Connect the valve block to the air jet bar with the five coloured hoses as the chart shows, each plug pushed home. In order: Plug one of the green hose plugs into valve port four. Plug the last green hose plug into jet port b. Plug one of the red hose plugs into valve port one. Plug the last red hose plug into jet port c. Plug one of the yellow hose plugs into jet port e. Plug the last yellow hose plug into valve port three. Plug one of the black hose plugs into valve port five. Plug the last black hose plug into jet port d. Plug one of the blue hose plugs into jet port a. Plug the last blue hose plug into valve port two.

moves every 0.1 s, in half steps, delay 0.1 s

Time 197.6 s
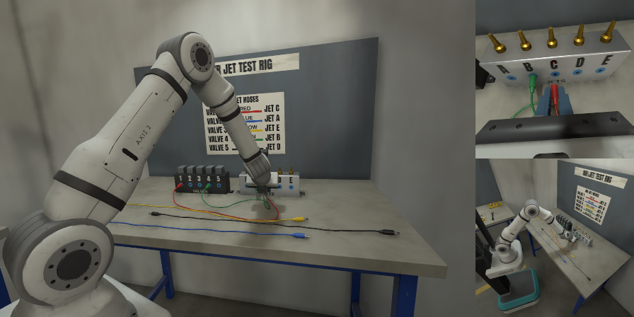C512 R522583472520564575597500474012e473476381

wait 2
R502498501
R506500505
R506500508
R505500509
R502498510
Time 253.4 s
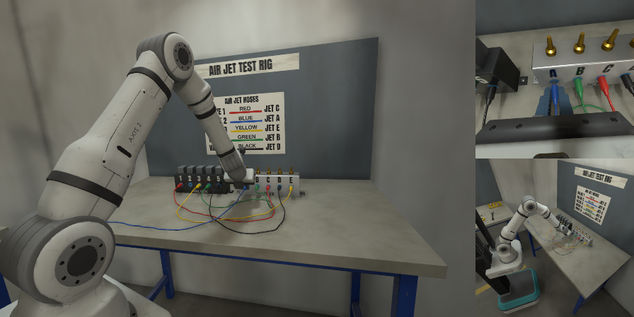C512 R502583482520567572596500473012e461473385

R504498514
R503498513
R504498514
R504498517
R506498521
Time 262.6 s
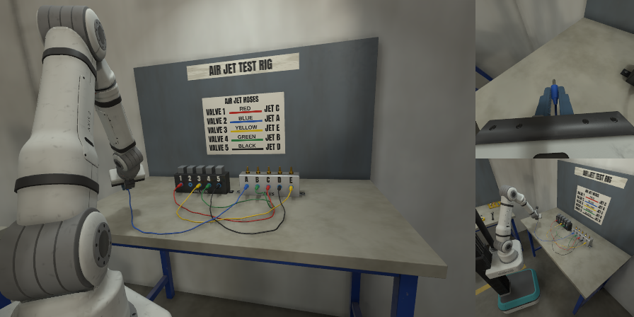C512 R387571472461563567587501549013e420461375

R611488561501554498500
R606498554498552499500
R602512546498552499500
R605520540497550497500
R610524539496548499500
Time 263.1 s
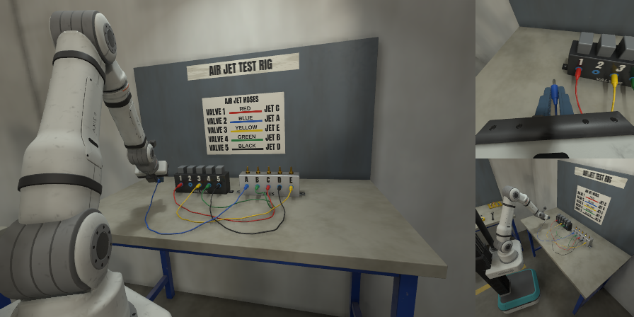C512 R415570485497563577600501503013e423462378

R599536538496542499500
R580546535496534499500
R551546529497520500500
R529534521498510499500
R511518512
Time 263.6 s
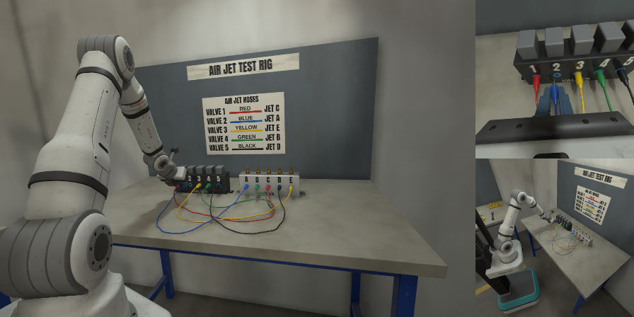C512 R436580494519566573597501474013e427470390

R502506504
hold
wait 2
R502502501
R503504505
R505506509
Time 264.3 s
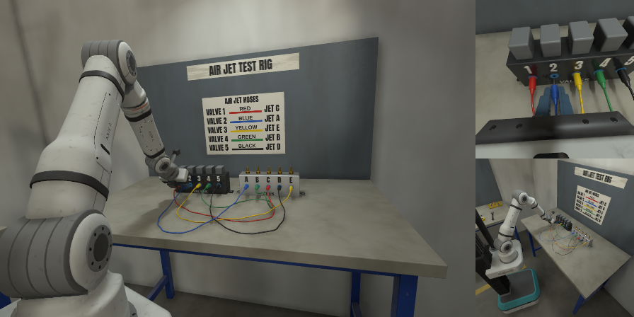C512 R437582495520566572596500473013e427472392

R505504509
R505500509
R504498511
R504498511
R502500510
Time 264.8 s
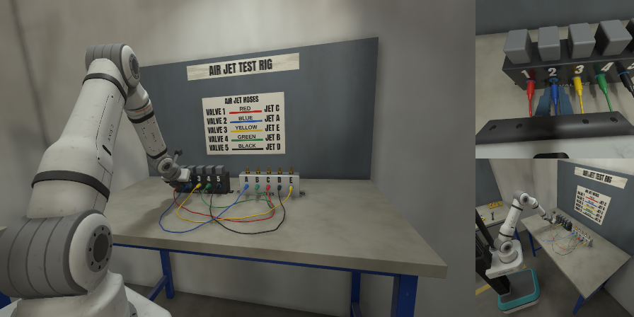C512 R438583498520566572596500474013e428474394

R504500511
R506500515502500501500
R506500515
R504502514
R506502515
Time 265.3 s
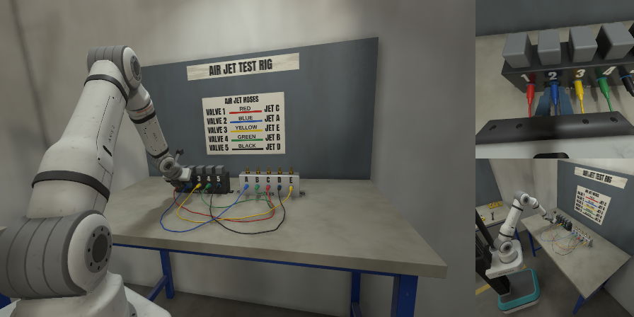C512 R439583500519567572597500474013e428475395

R506500518
R506502518
R506502518
R508502519
R502502501
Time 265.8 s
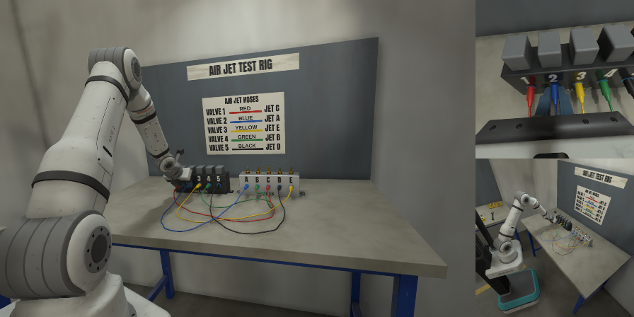C512 R439583501519567572597500474013e428476396

hold
hold
hold
hold
hold
R503502500
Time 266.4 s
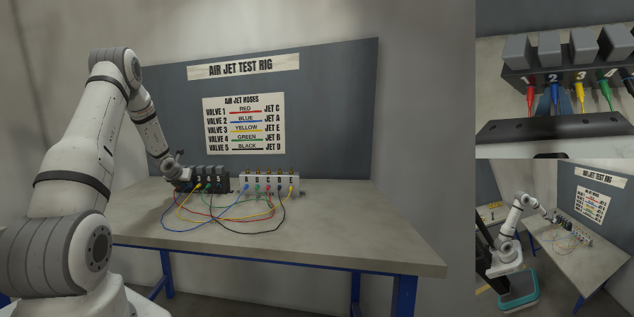C512 R439583501519566573597501474013e428475396

R503502497
hold
hold
R500500500500500500500
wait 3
R500500500500500500515
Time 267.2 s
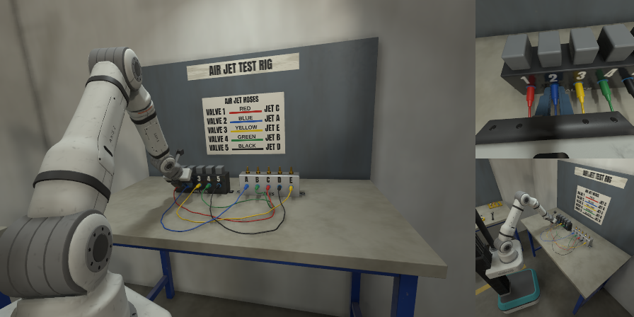C512 R439583501519566573597501474013e428475396

R500500500500500500511
hold
hold
R499492494500500500526
R499476486
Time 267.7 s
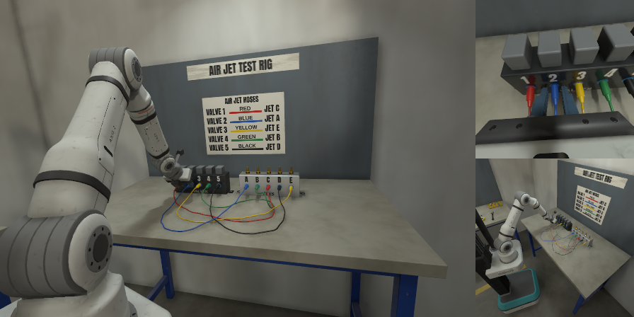C512 R439583501519566573597501474024e428475396

R496450471501500498500
R486424447505500497500
R479410425508500496500
R471412409510500498500
R471426406510500498500
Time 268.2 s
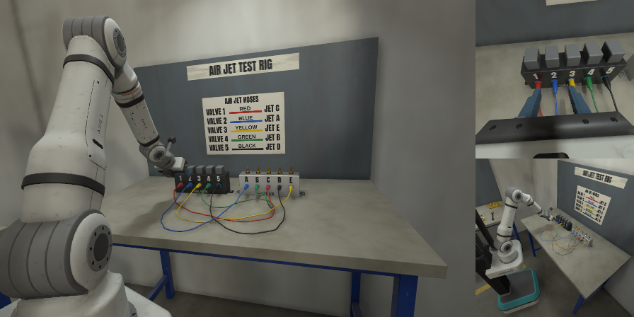C512 R436568490520563575597500474050e427464381

R475442414510500498500
R482458431507500498500
R488476451
R495490472503502500500
R499498489
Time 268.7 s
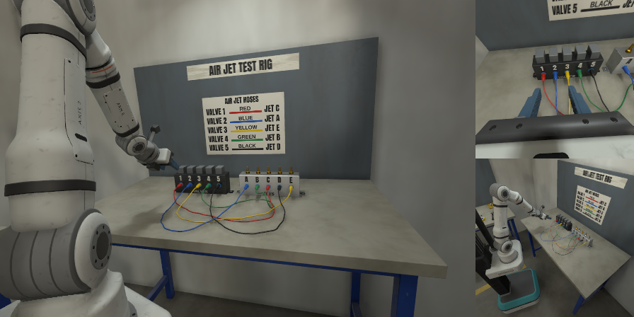C512 R430554469521557579597500474050e425453359

R500500497500500500500
hold
hold
hold
hold
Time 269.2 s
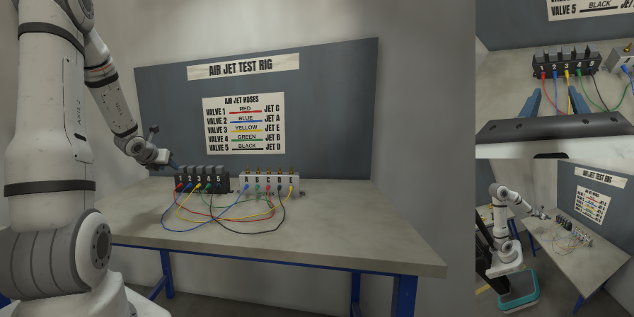C512 R430554468522556580596500474050e425453358

hold
hold
hold
hold
hold
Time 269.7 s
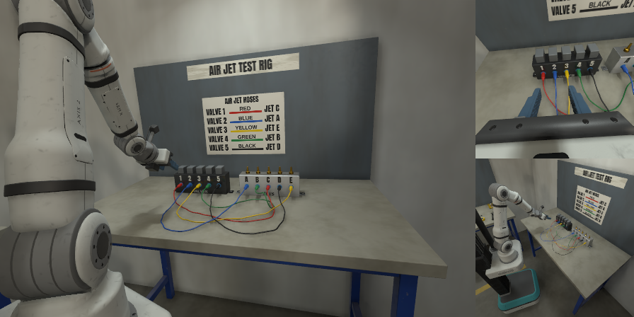C512 R430554468521556580596500474050e425453358

done
